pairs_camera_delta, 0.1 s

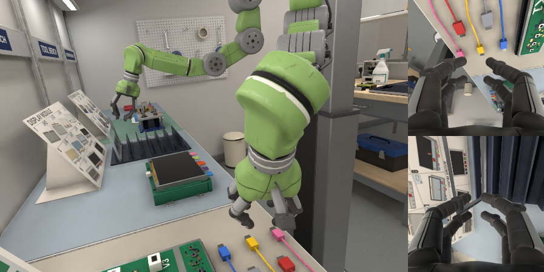R -340 -84 1000, -31 92 25, 92 22 34, 14, tips 18 -15 146, 18 15 147, -18 16 147, -18 -16 147. L 102 137 434, 8 71 70, -100 10 2, 31, tips 18 23 146, 18 -23 146, -18 -23 146, -18 22 146. Base. Camera 371, -10 -95 -30

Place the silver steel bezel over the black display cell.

R: position x=-45 y=-13 z=+27 rotation rx=-0.4 ry=-0.2 rz=-5.8 grip=+1 thumb thumb_x=+0 thumb_y=+0 thumb_z=+0 index index_x=+0 index_y=+0 index_z=-1 middle middle_x=+0 middle_y=+0 middle_z=+0 ring ring_x=+0 ring_y=+0 ring_z=+0 | L: position x=+0 y=+0 z=+0 grip=+1 thumb thumb_x=+0 thumb_y=+0 thumb_z=+0 index index_x=+0 index_y=+0 index_z=+0 middle middle_x=+0 middle_y=+0 middle_z=+0 ring ring_x=+0 ring_y=+0 ring_z=+0 | base forward=+0 left=+0 turn_left=+0.0
